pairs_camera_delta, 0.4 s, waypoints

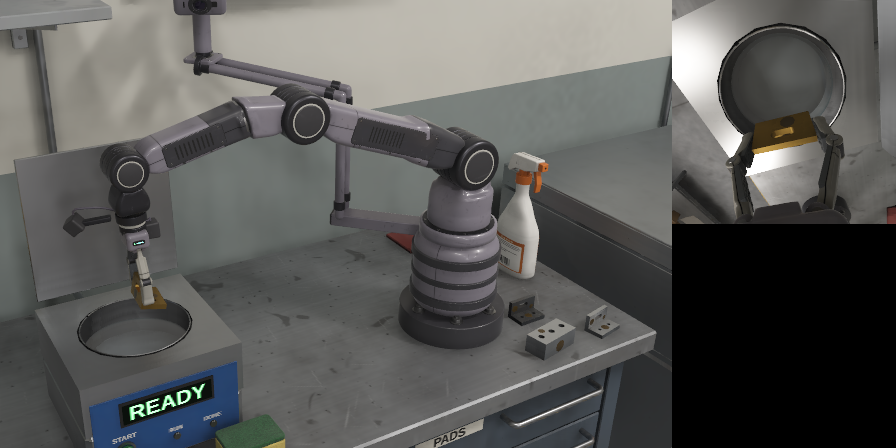R -301 97 1364, 2 89 45, -45 -39 81, 60. Camera 919, 1 -90 -43

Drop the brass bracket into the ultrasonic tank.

position x=-11 y=+13 z=+1 rotation rx=+0.8 ry=+0.5 rz=-1.1 grip=-14
